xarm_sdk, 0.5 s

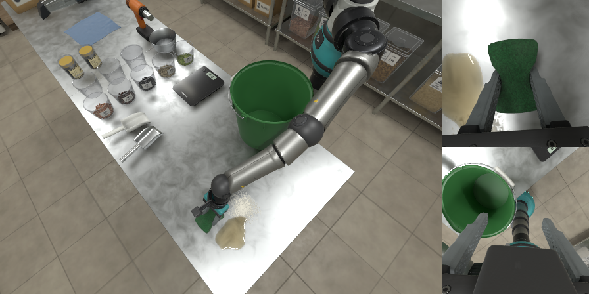R 332 66 1402, 0 0 -100, 0 -100 0, 80. L 458 594 901, 23 24 -94, 73 -69 0, 40. Camera 372 720 1722, 7 -45 -89, -100 -5 -5
right.set_servo_cartesian([332.3, 65.6, 1401.8, -179.9, 0.0, 0.0])
right.set_gripper_position(850)
left.set_servo_cartesian([458.2, 594.0, 901.3, 179.9, -19.7, 46.5])
left.set_gripper_position(421)

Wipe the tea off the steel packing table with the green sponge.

right.set_servo_cartesian([332.5, 65.7, 1401.6, -179.9, 0.0, 0.0])
left.set_servo_cartesian([441.5, 612.1, 897.5, 180.2, -19.8, 48.8])
left.set_gripper_position(399)
